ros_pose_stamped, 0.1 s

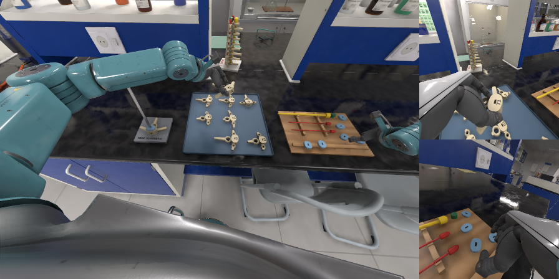R 579 -484 48, 37 23 -90, 54 -84 0, 28, tips 16 17 107, 16 77 107, 6 43 74. L 583 59 185, 8 -63 -77, -99 -13 0, 23, tips 15 -17 124, 15 -67 126, 7 -44 68. Base. Head 13 55. Camera 121 16 506, 56 13 -82, 23 -97 0
right_pose: {position: {x: 0.5790, y: -0.4839, z: 0.0480}, orientation: {x: -0.935, y: -0.276, z: -0.215, w: 0.062}}
right_gripper: {position: 0.0284}
right_thumb: {thumb_x: 0.0158, thumb_y: 0.0167, thumb_z: 0.1068}
right_index: {index_x: 0.0163, index_y: 0.0770, index_z: 0.1072}
right_middle: {middle_x: 0.0062, middle_y: 0.0432, middle_z: 0.0738}
left_pose: {position: {x: 0.5825, y: 0.0592, z: 0.1853}, orientation: {x: 0.706, y: -0.622, z: 0.255, w: 0.221}}
left_gripper: {position: 0.0234}
left_thumb: {thumb_x: 0.0150, thumb_y: -0.0169, thumb_z: 0.1244}
left_index: {index_x: 0.0154, index_y: -0.0669, index_z: 0.1260}
left_middle: {middle_x: 0.0066, middle_y: -0.0436, middle_z: 0.0678}
base: {forward: 0.0000, left: 0.0000, turn_left: 0.000}
head: {pan: 0.229, tilt: 0.963}

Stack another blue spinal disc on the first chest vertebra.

right_pose: {position: {x: 0.5788, y: -0.4840, z: 0.0481}, orientation: {x: -0.935, y: -0.276, z: -0.215, w: 0.061}}
right_gripper: {position: 0.0288}
right_thumb: {thumb_x: 0.0155, thumb_y: 0.0167, thumb_z: 0.1070}
right_index: {index_x: 0.0164, index_y: 0.0770, index_z: 0.1072}
right_middle: {middle_x: 0.0063, middle_y: 0.0430, middle_z: 0.0734}
left_pose: {position: {x: 0.5623, y: 0.1113, z: 0.2284}, orientation: {x: 0.650, y: -0.680, z: 0.232, w: 0.246}}
left_gripper: {position: 0.0090}
left_thumb: {thumb_x: 0.0158, thumb_y: -0.0294, thumb_z: 0.1226}
left_index: {index_x: 0.0169, index_y: -0.0550, index_z: 0.1230}
left_middle: {middle_x: 0.0066, middle_y: -0.0436, middle_z: 0.0648}
